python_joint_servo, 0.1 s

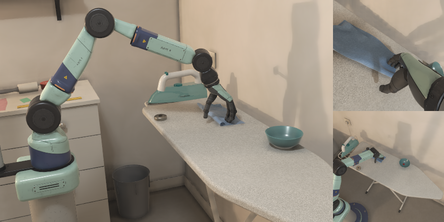R joints 4 37 -11 76 11 44 -10, 647 -109 905, -24 3 -97, 96 -14 -24, 72, tips 15 3 125, 21 90 125, 4 91 125, -13 91 122, -27 90 109. Camera 35 -1408 1418, 29 90 -32, 95 -32 -5
arm.servo_j([0.075, 0.654, -0.194, 1.332, 0.197, 0.772, -0.173])
arm.gripper.move(0.072)
arm.move_thumb(0.015, 0.003, 0.125)
arm.move_index(0.021, 0.090, 0.125)
arm.move_middle(0.004, 0.091, 0.125)
arm.move_ring(-0.013, 0.091, 0.122)
arm.move_little(-0.027, 0.090, 0.109)

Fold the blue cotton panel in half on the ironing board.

arm.servo_j([0.074, 0.651, -0.196, 1.324, 0.195, 0.786, -0.171])
arm.move_index(0.021, 0.090, 0.126)
